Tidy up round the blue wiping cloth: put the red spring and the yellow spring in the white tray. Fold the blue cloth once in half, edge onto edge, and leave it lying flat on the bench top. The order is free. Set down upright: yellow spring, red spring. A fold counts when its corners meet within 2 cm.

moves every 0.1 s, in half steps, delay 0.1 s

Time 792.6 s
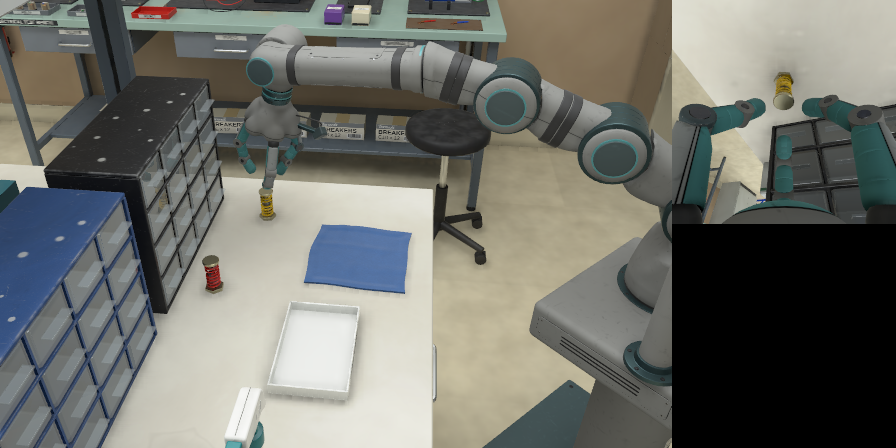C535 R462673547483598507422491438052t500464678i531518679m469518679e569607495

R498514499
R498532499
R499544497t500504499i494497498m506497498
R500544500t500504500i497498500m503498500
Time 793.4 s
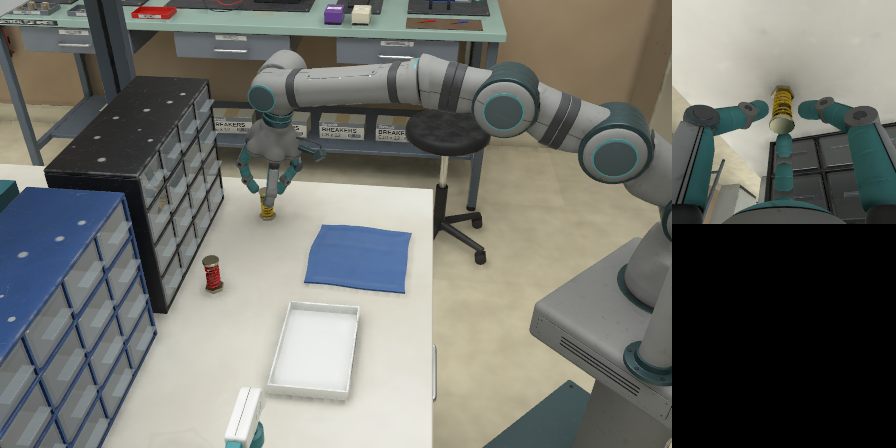C535 R461686546483598507422491438042t500468678i526515678m474515678e569609495

R500500500t500505498i493496497m507496497
Rt500502501i500500502m500500502
Rt500503501
Ri500500502m495503502
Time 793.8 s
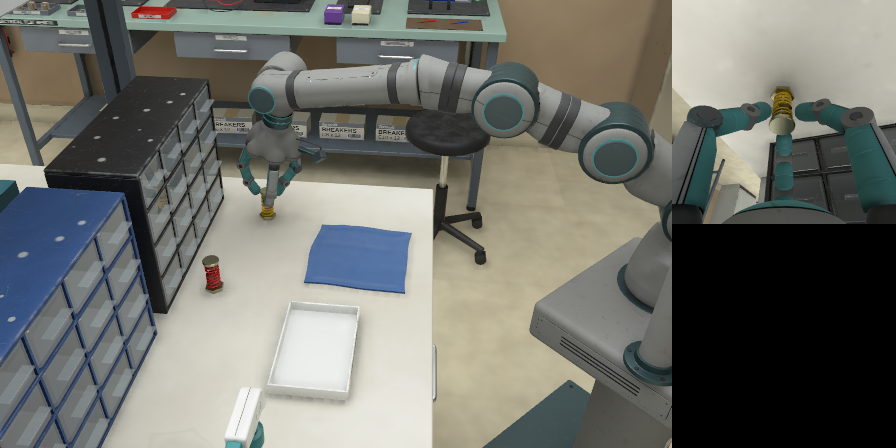C535 R461686546483598508422491438034t500472677i522513676m477513677e569609495

Rt500503501i498499501
Rt500505500i497498500
Rt500505500i496498500
Rt500505500i496498500
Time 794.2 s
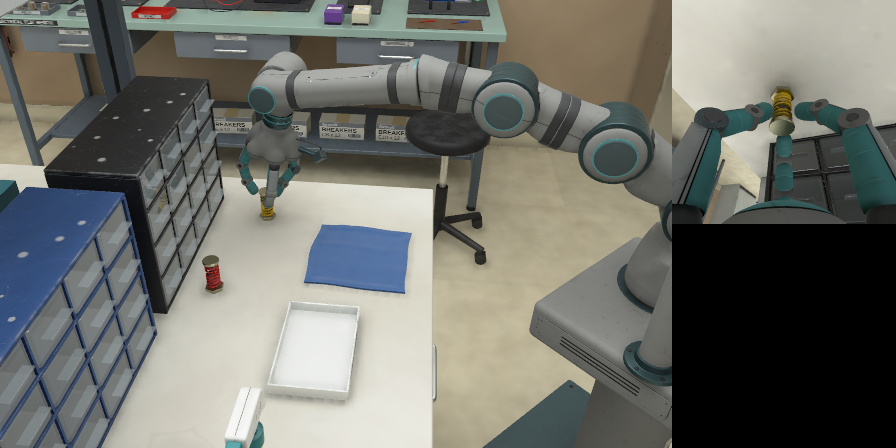C535 R461686546483598508422491438035t500475679i522513679m473516679e569609495

Rt500505500i496498500
Rt500505500i496498500
Rt500505500i496497500
Rt500501500i496497500
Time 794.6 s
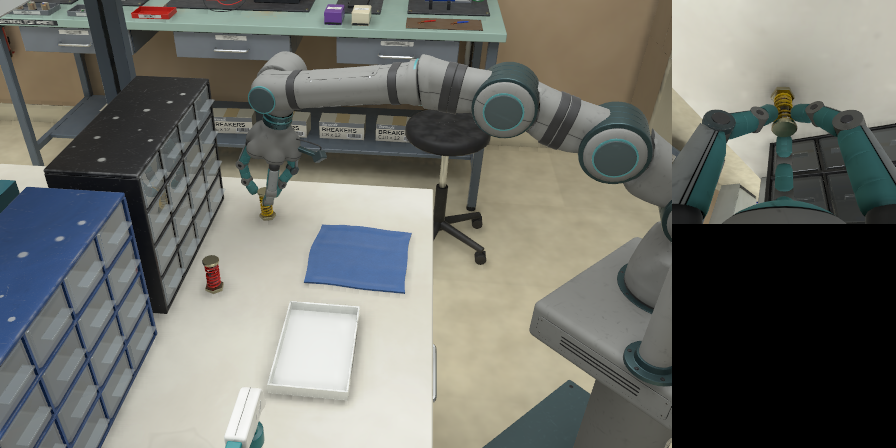C535 R461686546483598508422491438028t500481679i518510679m472516679e569609495

Rt500501500i499500500
Rt500506497i493496496m508495497
Rt500513493i486493491m515491493
Rt500517491i481489487m521488489
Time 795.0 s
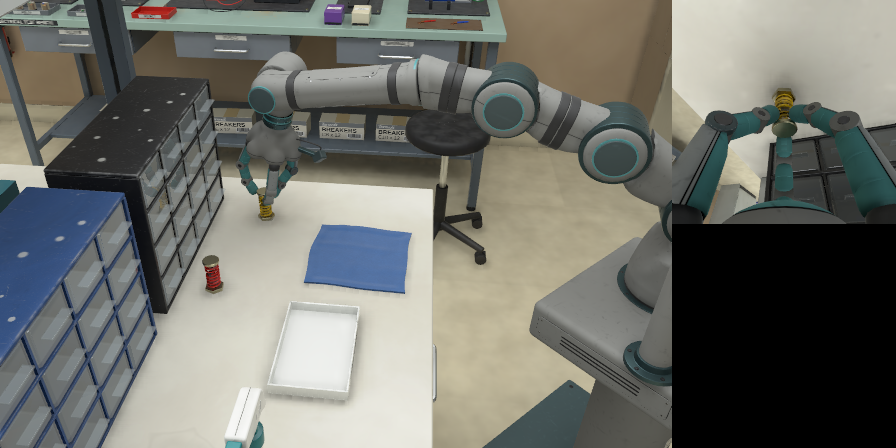C535 R461686546483598508422491438024t500483679i515509679m473516679e569609495

Rt500512493i485492490m515491492
Rt500511494i486492491
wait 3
R500498500
R500496500
hold
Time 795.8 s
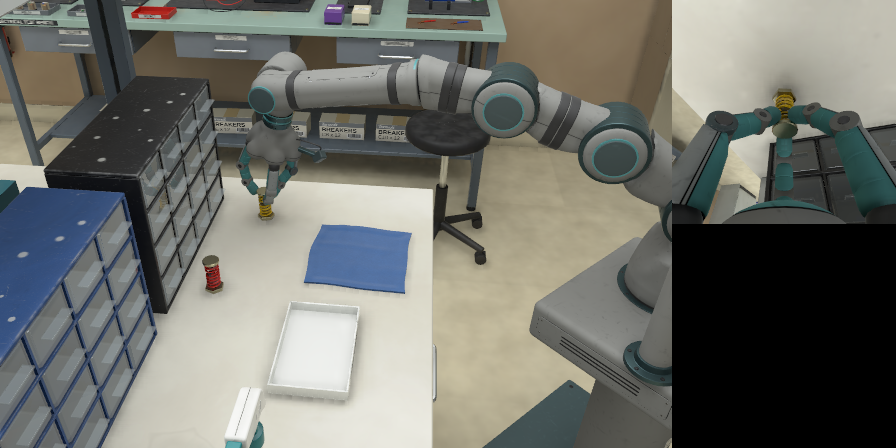C535 R461686546483598508422491438022t500485678i514508678m474515678e569609495

hold
hold
R509480496t500510495i486494492m514491493
R519458488t500509495i487494492
